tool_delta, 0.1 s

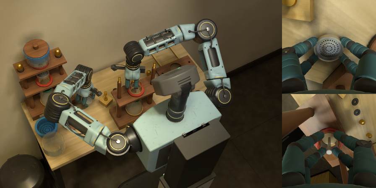R 37 1424 1005, 0 100 0, 0 0 100, 16, tips 18 -16 131, 19 16 131, -19 14 130, -19 -13 130. L -180 1651 1060, 0 100 0, -50 0 -87, 39, tips 19 27 130, 19 -28 130, -19 -28 131, -19 28 130. Camera 1671, 5 83 56, 100 -6 0

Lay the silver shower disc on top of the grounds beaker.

R500500501500500500501t500500500i500500500m500508502r500492502 L500500488500500500485t499484495i500525491m500526491r500474491
